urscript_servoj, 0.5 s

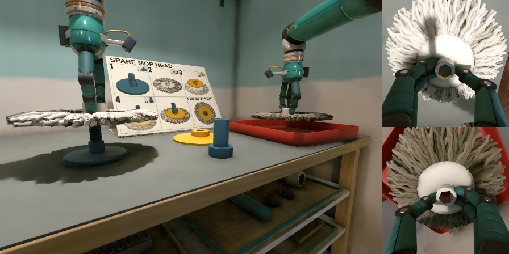R joints -55 129 69 33 -63 90 -164, 492 -663 83, 0 0 -100, 71 -70 0, 28, tips 0 -23 145, 12 24 147, -12 21 146. L joints 131 21 -71 58 -85 99 -126, 556 -92 103, 0 0 -100, -98 21 0, 29, tips 0 24 145, 12 -23 147, -12 -20 146. Torso joints 330. Base. Camera 166 -52 111, 82 -55 -14, -56 -83 0
servoj([-0.9549, 2.2467, 1.2052, 0.5722, -1.0932, 1.5782, -2.8668]) # right
rq_move(198) # right
set_thumb([0.000, -0.023, 0.145]) # right
set_index([0.012, 0.024, 0.147]) # right
set_middle([-0.012, 0.021, 0.146]) # right
servoj([2.2798, 0.3718, -1.2421, 1.0128, -1.4751, 1.7273, -2.2054]) # left
rq_move(197) # left
set_thumb([0.000, 0.024, 0.145]) # left
set_index([0.012, -0.023, 0.147]) # left
set_middle([-0.012, -0.020, 0.146]) # left
set_torso([0.330])
set_base([0.000, 0.000, 0.0000])

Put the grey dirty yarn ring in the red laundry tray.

servoj([-0.9694, 2.2387, 1.2006, 0.5984, -1.0827, 1.5515, -2.8566]) # right
rq_move(228) # right
set_thumb([0.000, 0.000, 0.136]) # right
set_index([0.012, 0.004, 0.140]) # right
set_middle([-0.012, 0.004, 0.140]) # right
servoj([2.2762, 0.3728, -1.2429, 1.0169, -1.4770, 1.7236, -2.2033]) # left
rq_move(227) # left
set_thumb([0.000, 0.001, 0.136]) # left
set_index([0.012, -0.004, 0.141]) # left
set_middle([-0.012, -0.003, 0.141]) # left
